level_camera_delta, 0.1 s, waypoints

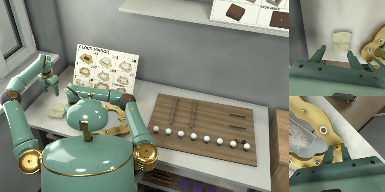R -351 1107 1089, 0 100 0, -81 0 -59, 25. L -519 1022 1226, 1 100 0, 92 0 -40, 70. Base. Camera 1163, 1 65 76, 100 -2 0

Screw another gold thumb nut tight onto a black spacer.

R501502500500534500475 L501500500500500500500 B500501500
